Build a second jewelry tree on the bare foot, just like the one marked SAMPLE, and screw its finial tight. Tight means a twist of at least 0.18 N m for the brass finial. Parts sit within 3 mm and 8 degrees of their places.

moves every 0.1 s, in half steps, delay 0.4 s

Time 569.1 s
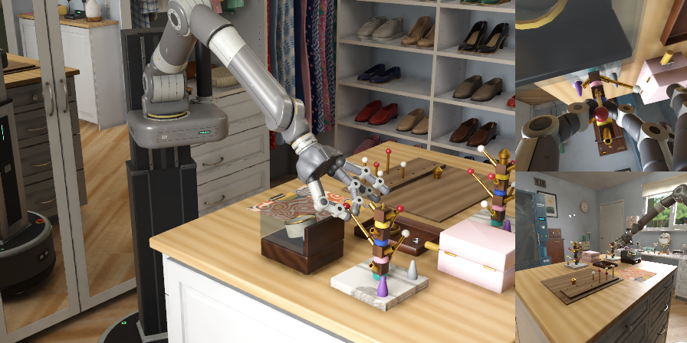C520 R553665637553572455580476554003t500485675i530596676m500511678r470594676e457560726

hold
hold
R502504496500498500500
R506508490500496500500
R508512486
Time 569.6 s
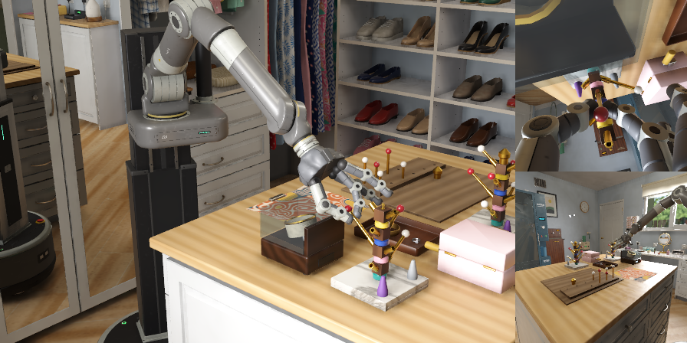C520 R553665636553572455580476554003t500485675i530596676m500511678r470594676e457561725

R508512488
R510508492
R506504494500500502500
hold
hold
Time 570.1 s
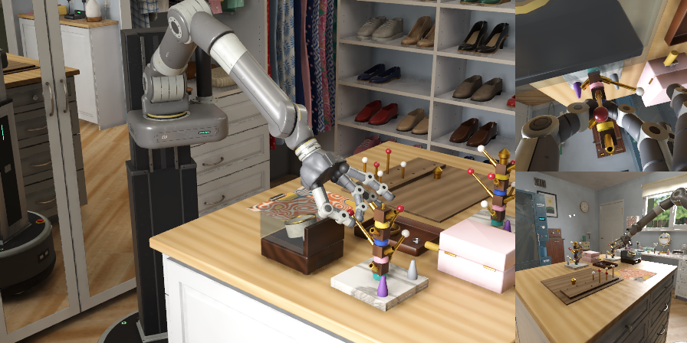C520 R555668634553572456579476556003t500485675i530596676m500511678r470594676e457565722

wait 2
Rt500503499m500494498
Rt500501500m500499500
Rt500498500m500501500
Rt500497500m500503500
Rt500496500m500504500
Rt500491500i500508496m500510500r500509496
Rt500491500i500517490m500511500r500519490
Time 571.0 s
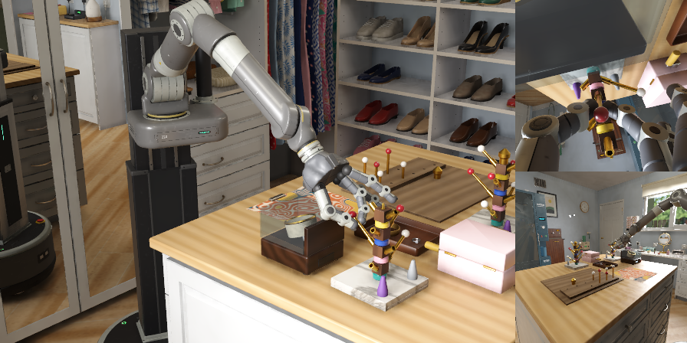C520 R556668633553572456579476556005t500484676i530596676m500512678r470594676e458566722

Rt500493500r500520489
Ri500516489r500516489
Ri500514489r500512491
Ri500511491r500510492
Ri500508494r500507494
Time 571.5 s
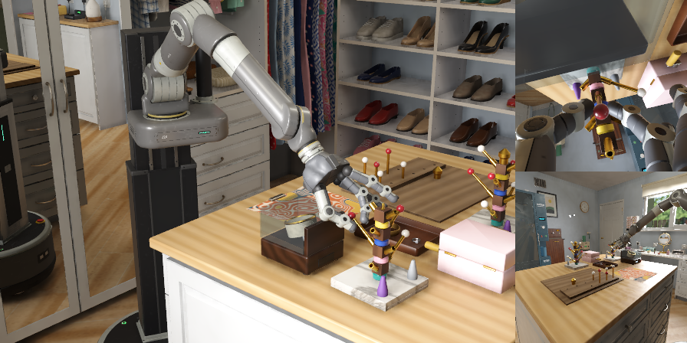C520 R556668633553572456579476556025t500475676i530609669m500523678r470610668e459566722

Rr500503497
hold
Rr500504496
R496496504
R490486510r500505496
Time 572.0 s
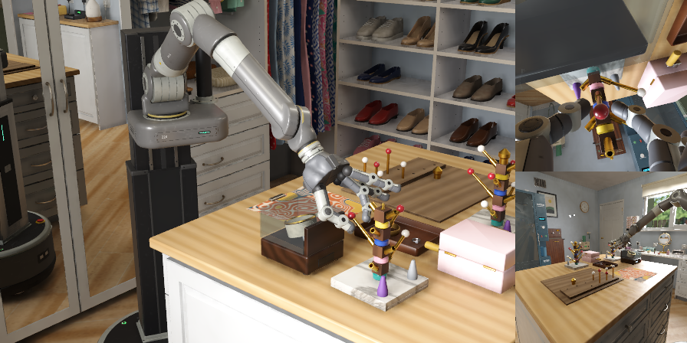C520 R556668633553572456579476556028t500473676i530624657m500525678r470623659e458566722

R484474516502500500500r500503497
R482466522504502502500r500503497
R488466532508502506500r500501499
R500470552510502508500
R512478572510504508500
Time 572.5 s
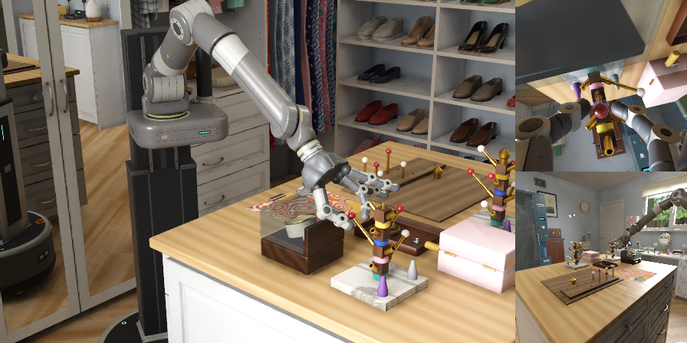C520 R554666635553572456579476556028t500473676i530625657m500525678r470623659e456563723

R519488590514506510500
R527496602516506514500
R531502602516504514500
R535506602518504514500
R535510602518506514500
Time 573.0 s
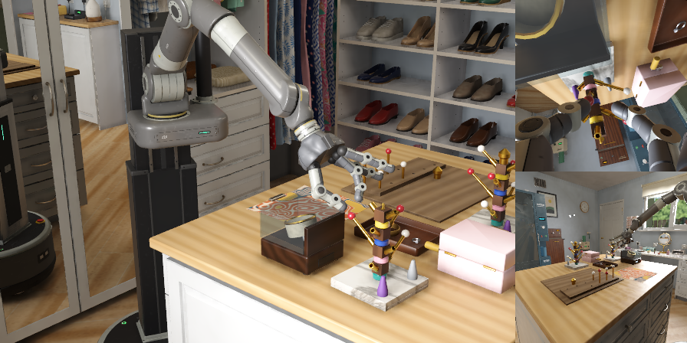C520 R554659652547580461583476551028t500473676i530625657m500525678r470625657e459552735

R535510600518506514500
R537512600518506516500
R537514598518506516500
R537516600520506514500e544512528
R537516598520506514500
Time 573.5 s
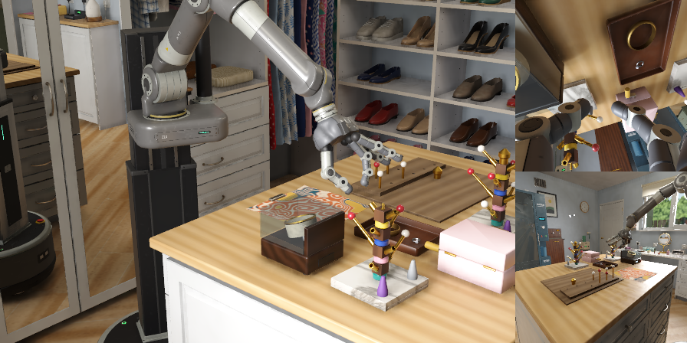C520 R562660677536589471587479544028t500473676i530625657m500525678r470625657e470548748

R537516598518506514500
R537516596518506514500
R537518598518506514500
R537520598518504514500
R537520598518504514500
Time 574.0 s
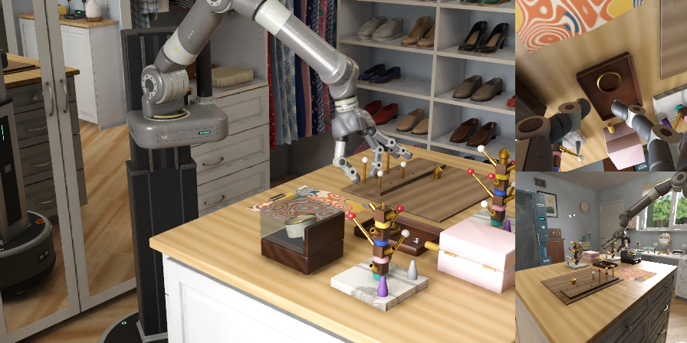C520 R572664705521597486592485535028t500473676i530625657m500525678r470625657e481551755

R539520598518506512500
R539520596518506512500
R537520594516504512500
R535522592514504510500
R531522584514504508500
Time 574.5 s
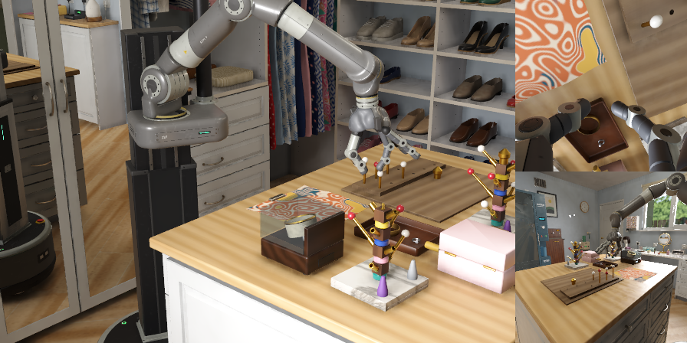C520 R582670733508600501596492528028t500473676i530625657m500525678r470625657e493559760

R526520566512504506500
R516520542508502504500
R506518520
R502514508
hold
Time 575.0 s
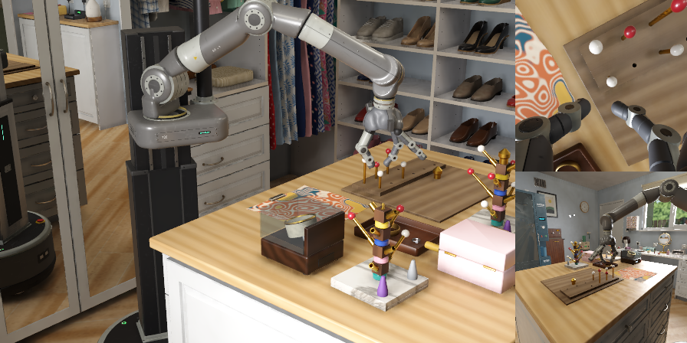C520 R592676760497599515597499523028t500473676i530625657m500525678r470625657e504569765

hold
R498498498500500500500
hold
hold
R500500500
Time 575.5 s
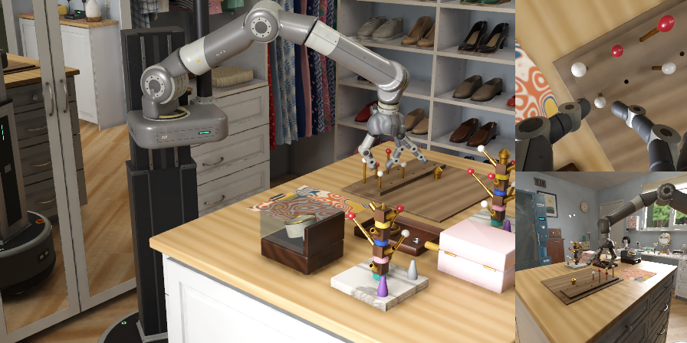C520 R593679762496598517597500523028t500473676i530625657m500525678r470625657e506572766

R500502500
R500514500
R500528500
R500540500502500498500
R498544500
R498536500
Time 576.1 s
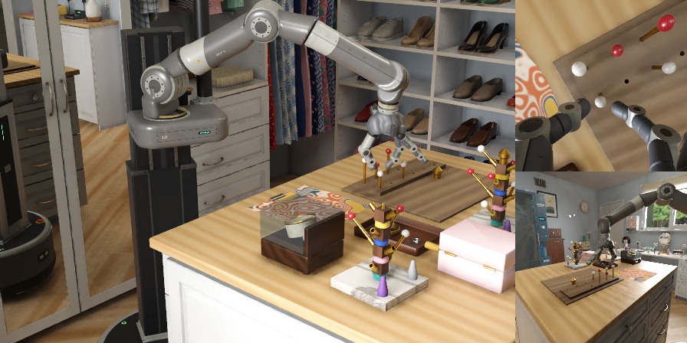C520 R593680762496598517597500523028t500473676i530625657m500525678r470625657e506572765

R500524500
R500512500
hold
hold
Rt500504500m500496500
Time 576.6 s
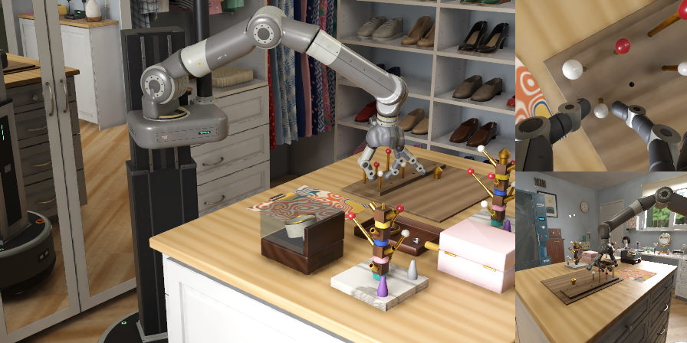C520 R593690762497598518597499523028t500473676i530625657m500525678r470625657e508577764

Rm500495500
Rt500504500
Rt500504500m500495500
Rt500504500m500495500
Rt500504500m500495500
Rt500504500m500495500
